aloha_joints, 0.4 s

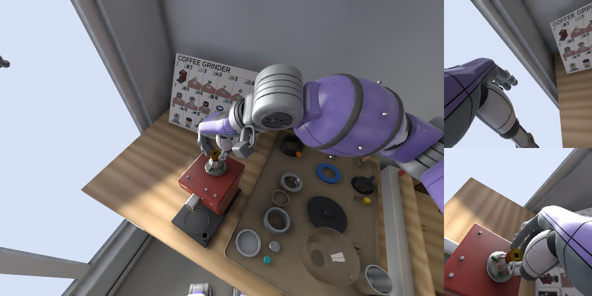R joints 72 35 -70 129 56 -75 34, 336 22 237, 0 0 -100, 58 81 0, 18, tips 15 31 124, 24 65 125, 6 64 125, -10 43 56. L joints 81 102 -51 113 92 -69 14, 356 449 415, 9 0 -100, -100 0 -9, 96, tips 15 12 123, 21 -106 124, 4 -106 125, -13 -107 122. Torso joints 541. Base. Head 1 51. Camera 76 2 580, 63 1 -78, 2 -100 0
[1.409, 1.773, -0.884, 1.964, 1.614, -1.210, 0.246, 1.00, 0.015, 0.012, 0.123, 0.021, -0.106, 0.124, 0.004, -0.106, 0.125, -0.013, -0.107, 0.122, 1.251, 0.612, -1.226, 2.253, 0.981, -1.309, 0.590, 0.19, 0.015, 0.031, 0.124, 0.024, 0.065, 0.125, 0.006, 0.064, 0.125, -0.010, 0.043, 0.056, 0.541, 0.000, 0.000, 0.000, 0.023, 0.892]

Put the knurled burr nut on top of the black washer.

[1.409, 1.772, -0.883, 1.962, 1.614, -1.211, 0.246, 1.00, 0.015, 0.012, 0.123, 0.021, -0.106, 0.124, 0.004, -0.106, 0.125, -0.013, -0.107, 0.122, 1.231, 0.463, -1.260, 2.315, 0.702, -1.693, 1.160, 0.04, 0.015, 0.042, 0.121, 0.023, 0.057, 0.123, 0.006, 0.058, 0.123, -0.010, 0.043, 0.056, 0.541, 0.000, 0.000, 0.000, 0.023, 0.892]
